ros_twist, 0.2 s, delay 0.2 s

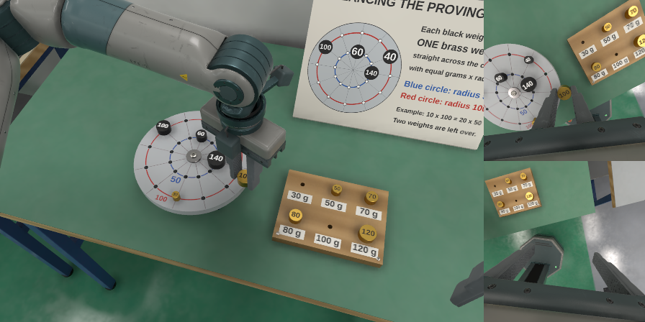R 476 -231 307, 0 0 -100, 0 -100 0, 128. L 532 177 125, 0 -1 -100, 0 -100 1, 29. Base. Camera 260 -47 721, 42 35 -84, 62 -79 -2

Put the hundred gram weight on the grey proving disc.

right_twist: {linear: {x: 0.000, y: 0.000, z: 0.000}, angular: {x: 0.00, y: 0.00, z: 0.00}}
right_gripper: {position: 0.128}
left_twist: {linear: {x: -0.006, y: 0.016, z: -0.043}, angular: {x: 0.00, y: 0.00, z: 0.00}}
left_gripper: {position: 0.019}
cmd_vel: {linear: {x: 0.000, y: 0.000}, angular: {z: 0.00}}
